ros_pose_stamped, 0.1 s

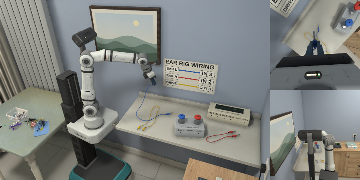R 443 306 310, 21 30 -93, 81 -58 -1, 13. Base. Camera 1162 -927 1144, -50 69 -53, 83 56 -6
pose: {position: {x: 0.4426, y: 0.3056, z: 0.3099}, orientation: {x: -0.874, y: -0.449, z: -0.163, w: 0.087}}
gripper: {position: 0.0128}
base: {forward: 0.0000, left: 0.0000, turn_left: 0.000}

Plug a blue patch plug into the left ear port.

pose: {position: {x: 0.4378, y: 0.2955, z: 0.3504}, orientation: {x: -0.867, y: -0.446, z: -0.198, w: 0.105}}
gripper: {position: 0.0000}
